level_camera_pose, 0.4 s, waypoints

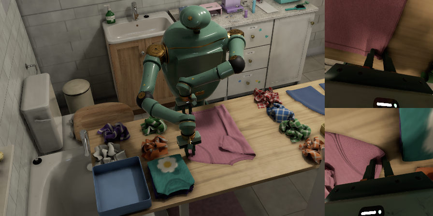R 53 1228 1185, 5 100 1, -96 5 -26, 23. L 57 1229 1499, 5 100 1, -97 5 -26, 25. Base. Camera 1243, -4 62 79, 100 7 0
R513807546505600501404505474023 L514807625505600501403505474025 B500500500

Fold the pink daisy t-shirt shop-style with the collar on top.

R514807547505600501404505474017 L515808625505600501404505474019
